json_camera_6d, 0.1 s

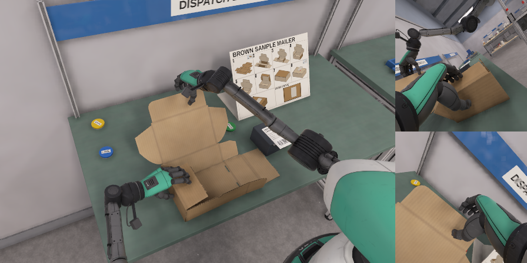R -47 -132 1080, -21 49 85, -56 -77 30, 55, tips 15 12 125, 21 82 125, 4 81 126, -13 82 121, -27 84 109. L -61 189 1003, 54 28 79, -69 68 24, 64, tips 15 -7 124, 21 -86 126, 4 -86 125, -13 -87 121, -28 -89 109. Base. Camera 1834, 7 -67 -74
{"right": {"position": [-0.047, -0.132, 1.080], "rotation": [-0.801, 0.413, -0.434, -0.562, -0.769, 0.305], "gripper": 0.055, "thumb": [0.015, 0.012, 0.125], "index": [0.021, 0.082, 0.125], "middle": [0.004, 0.081, 0.126], "ring": [-0.013, 0.082, 0.121], "little": [-0.027, 0.084, 0.109]}, "left": {"position": [-0.061, 0.189, 1.003], "rotation": [0.471, 0.679, -0.563, -0.695, 0.679, 0.238], "gripper": 0.064, "thumb": [0.015, -0.007, 0.124], "index": [0.021, -0.086, 0.126], "middle": [0.004, -0.086, 0.125], "ring": [-0.013, -0.087, 0.121], "little": [-0.028, -0.089, 0.109]}, "base": [0.000, 0.000, 0.000]}

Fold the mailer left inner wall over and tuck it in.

{"right": {"position": [-0.047, -0.121, 1.091], "rotation": [-0.801, 0.412, -0.434, -0.561, -0.770, 0.304], "gripper": 0.055, "thumb": [0.015, 0.012, 0.125], "index": [0.021, 0.081, 0.125], "middle": [0.004, 0.082, 0.126], "ring": [-0.013, 0.082, 0.121], "little": [-0.027, 0.084, 0.109]}, "left": {"position": [-0.062, 0.191, 1.005], "rotation": [0.472, 0.676, -0.566, -0.697, 0.679, 0.230], "gripper": 0.063, "thumb": [0.015, -0.007, 0.124], "index": [0.021, -0.086, 0.126], "middle": [0.004, -0.083, 0.125], "ring": [-0.013, -0.087, 0.121], "little": [-0.028, -0.089, 0.109]}, "base": [0.000, 0.000, 0.000]}
